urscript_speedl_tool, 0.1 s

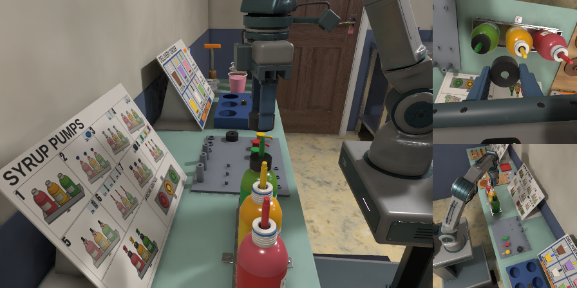R 72 184 467, 0 100 0, 12 0 -99, 41. Camera 1265, 0 45 89, 100 0 0

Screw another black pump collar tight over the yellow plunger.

speedl(in_tool([-0.027, 0.113, 0.075, 0.00, 0.00, -0.83]), a=5)
rq_move(182)
